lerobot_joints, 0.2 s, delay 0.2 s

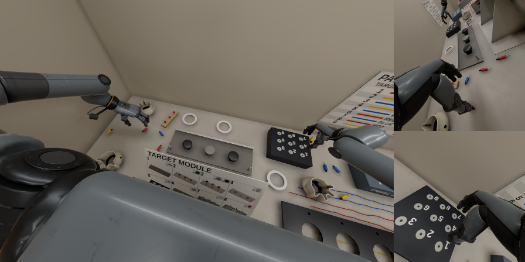R joints 26 83 -54 101 51 -31 43, 579 -415 121, 0 0 -100, 100 4 0, 67, tips 16 5 124, 27 88 125, 6 89 125, -13 40 67. L joints 37 104 -68 103 145 -46 -90, 410 433 133, 0 0 -100, -36 93 0, 70, tips 17 -4 124, 27 -90 125, 6 -90 125, -13 -40 66. Torso joints 746. Base. Head 17 57. Camera 117 20 687, 52 16 -84, 29 -96 0
{"right_j1.pos": 26.3, "right_j2.pos": 82.6, "right_j3.pos": -54.0, "right_j4.pos": 101.3, "right_j5.pos": 51.0, "right_j6.pos": -31.5, "right_j7.pos": 43.4, "right_grip.pos": 70, "right_thumb_x.pos": 16.5, "right_thumb_y.pos": 5.1, "right_thumb_z.pos": 123.7, "right_index_x.pos": 27.3, "right_index_y.pos": 88.3, "right_index_z.pos": 124.8, "right_middle_x.pos": 5.6, "right_middle_y.pos": 88.8, "right_middle_z.pos": 125.0, "right_ring_x.pos": -13.1, "right_ring_y.pos": 40.0, "right_ring_z.pos": 66.5, "left_j1.pos": 37.2, "left_j2.pos": 103.8, "left_j3.pos": -68.5, "left_j4.pos": 103.3, "left_j5.pos": 144.8, "left_j6.pos": -46.1, "left_j7.pos": -90.2, "left_grip.pos": 73, "left_thumb_x.pos": 16.8, "left_thumb_y.pos": -3.6, "left_thumb_z.pos": 123.7, "left_index_x.pos": 27.5, "left_index_y.pos": -89.6, "left_index_z.pos": 124.7, "left_middle_x.pos": 5.6, "left_middle_y.pos": -89.8, "left_middle_z.pos": 124.8, "left_ring_x.pos": -13.1, "left_ring_y.pos": -40.4, "left_ring_z.pos": 66.5, "t1.pos": 745.7, "forward.pos": 0.0, "left.pos": 0.0, "turn_left.pos": 0.0, "pan.pos": 17.2, "tilt.pos": 57.3}

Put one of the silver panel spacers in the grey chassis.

{"right_j1.pos": 28.4, "right_j2.pos": 77.1, "right_j3.pos": -53.1, "right_j4.pos": 90.0, "right_j5.pos": 46.9, "right_j6.pos": -36.7, "right_j7.pos": 54.1, "right_grip.pos": 70, "right_thumb_x.pos": 16.4, "right_thumb_y.pos": 5.5, "right_thumb_z.pos": 123.8, "right_index_x.pos": 27.5, "right_index_y.pos": 88.8, "right_index_z.pos": 124.8, "right_middle_x.pos": 5.6, "right_middle_y.pos": 89.0, "right_middle_z.pos": 125.0, "right_ring_x.pos": -13.1, "right_ring_y.pos": 40.0, "right_ring_z.pos": 66.7, "left_j1.pos": 37.0, "left_j2.pos": 103.2, "left_j3.pos": -68.7, "left_j4.pos": 102.9, "left_j5.pos": 144.7, "left_j6.pos": -45.9, "left_j7.pos": -90.4, "left_grip.pos": 72, "left_thumb_x.pos": 16.8, "left_thumb_y.pos": -3.5, "left_thumb_z.pos": 123.8, "left_index_x.pos": 27.4, "left_index_y.pos": -89.7, "left_index_z.pos": 124.6, "left_middle_x.pos": 5.6, "left_middle_y.pos": -90.0, "left_middle_z.pos": 124.8, "left_ring_x.pos": -13.2, "left_ring_y.pos": -40.4, "left_ring_z.pos": 66.6, "t1.pos": 749.8, "forward.pos": 0.0, "left.pos": 0.0, "turn_left.pos": 0.0, "pan.pos": 17.1, "tilt.pos": 57.3}
